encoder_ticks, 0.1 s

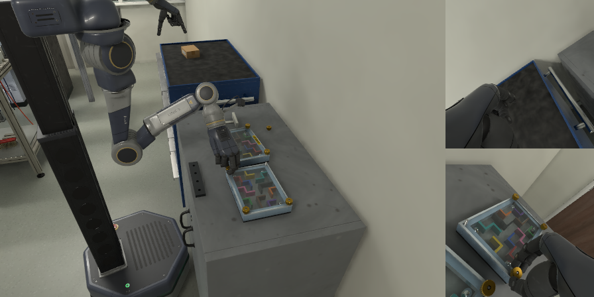R joints -25 1 36 114 -38 -103 65, 343 -367 51, 0 0 -100, 2 -100 0, 12, tips 16 34 124, 24 60 125, 6 60 125, -10 43 56, -22 41 51. L joints 87 93 -66 122 87 -77 30, 402 292 302, 0 0 -100, -99 12 0, 71, tips 15 12 123, 15 -104 124, 6 -44 74, -10 -41 66, -21 -39 60. Torso joints 691. Base. Camera 17 -979 643, 36 72 -60, 90 -44 0
1759,2065,2462,3348,1616,876,2788,12,16,34,124,24,60,125,6,60,125,-10,43,56,-22,41,51,3038,3103,1303,3434,3041,1172,2391,71,15,12,123,15,-104,124,6,-44,74,-10,-41,66,-21,-39,60,691,0,0,2048

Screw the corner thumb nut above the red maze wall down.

1767,2133,2465,3293,1543,807,2882,0,19,48,120,23,54,123,6,55,123,-10,42,56,-22,41,50,3039,3103,1303,3435,3042,1172,2390,71,15,13,123,15,-106,124,6,-44,75,-10,-41,66,-21,-39,60,691,0,0,2048
